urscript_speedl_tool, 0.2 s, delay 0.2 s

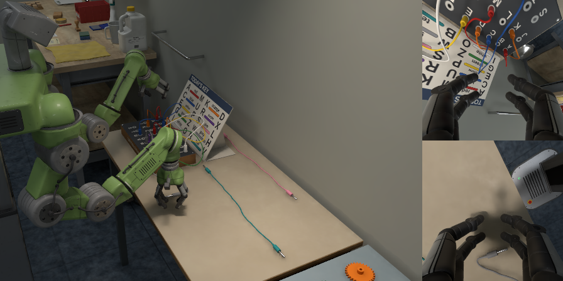R -130 1007 1342, 1 100 -1, -100 1 4, 28, tips 18 -22 147, 18 22 146, -18 22 147, -18 -22 147. L -227 824 1898, 26 77 59, -92 1 39, 51, tips 18 33 146, 18 -33 147, -18 -33 147, -18 33 147. Base. Camera 1051, 0 49 87, 100 -1 0

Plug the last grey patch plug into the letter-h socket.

speedl(in_tool([-0.067, 0.032, -0.017, -0.01, 0.02, 0.99]), a=5) # right
rq_move(199) # right
set_thumb([0.000, 0.000, 0.000]) # right
set_index([0.000, 0.000, 0.000]) # right
set_middle([0.000, 0.000, 0.000]) # right
set_ring([0.000, 0.000, 0.000]) # right
speedl(in_tool([0.000, 0.000, 0.000, 0.00, 0.00, 0.00]), a=5) # left
rq_move(153) # left
set_thumb([0.000, 0.000, 0.000]) # left
set_index([0.000, 0.000, 0.000]) # left
set_middle([0.000, 0.000, 0.000]) # left
set_ring([0.000, 0.000, 0.000]) # left
set_base([0.000, 0.000, 0.00])
